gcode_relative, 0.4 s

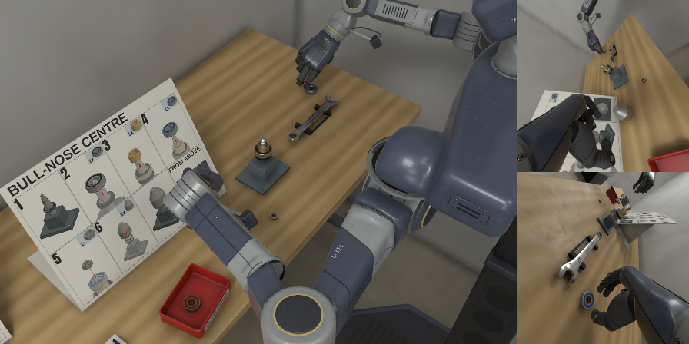R 563 -275 40, 32 1 -95, 0 100 1, 33, tips 15 23 125, 24 71 126, 6 70 125, -10 40 66, -21 40 59. L 435 307 150, 28 5 -96, -35 93 -5, 26, tips 16 -18 107, 16 -75 108, 6 -44 74, -10 -40 66, -21 -39 59. Base. Camera -100 815 1077, 41 -53 -75, -79 -61 0

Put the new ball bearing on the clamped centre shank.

T1 G91 G1 X0.7 Y-0.8 Z-2.6 A-0.2 B-0.1 C0.3 S33.2
T2 G91 G1 X8.1 Y-17.7 Z15.7 A-0.7 B0.0 C2.8 S26.0
